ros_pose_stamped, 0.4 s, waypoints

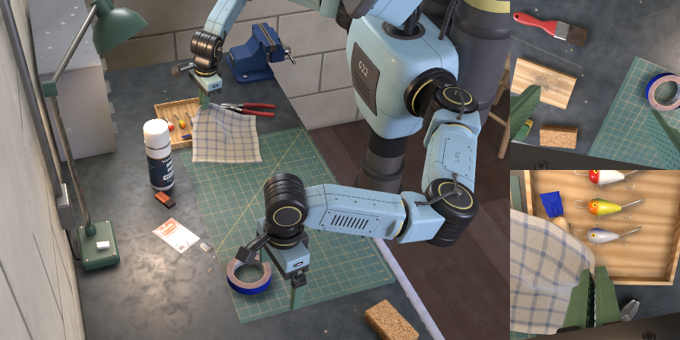R 429 -336 83, 6 -5 -100, 25 -96 7, 4. L 487 462 269, 0 1 -100, 14 -99 -1, 110. Camera 769 1125 1223, -24 -69 -69, -95 31 1
right_pose: {position: {x: 0.4287, y: -0.3360, z: 0.0827}, orientation: {x: 0.991, y: 0.129, z: 0.026, w: 0.031}}
right_gripper: {position: 0.0041}
left_pose: {position: {x: 0.4869, y: 0.4616, z: 0.2694}, orientation: {x: -0.997, y: -0.073, z: -0.002, w: 0.003}}
left_gripper: {position: 0.1100}

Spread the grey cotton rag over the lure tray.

right_pose: {position: {x: 0.4302, y: -0.3375, z: 0.0824}, orientation: {x: 0.990, y: 0.133, z: 0.027, w: 0.035}}
right_gripper: {position: 0.0003}
left_pose: {position: {x: 0.4868, y: 0.4617, z: 0.2694}, orientation: {x: -0.997, y: -0.073, z: -0.002, w: 0.003}}
